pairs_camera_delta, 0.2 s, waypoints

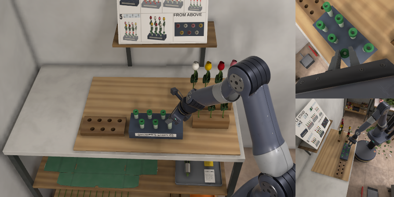R 99 91 1421, -42 40 82, 52 -63 57, 24. Base. Camera 2014, -5 -69 -72

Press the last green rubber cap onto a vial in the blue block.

position x=+0 y=+0 z=+0 grip=-24 | base forward=+0 left=+0 turn_left=+0.0
